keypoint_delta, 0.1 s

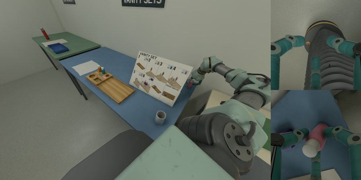R 486 504 605, 6 94 32, -23 33 -92, 31, tips 0 -22 147, 21 12 146, -21 12 147. L -447 362 5, 0 100 -1, -7 0 100, 43, tips 0 30 147, 25 -15 147, -26 -15 147. Base. Camera 560, 0 70 71, 100 0 0

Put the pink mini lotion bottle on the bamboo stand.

R500500500496506483504494517t500515493i483491492m518490491 L500500500500500505501500496i501499500m499499500 B500500500
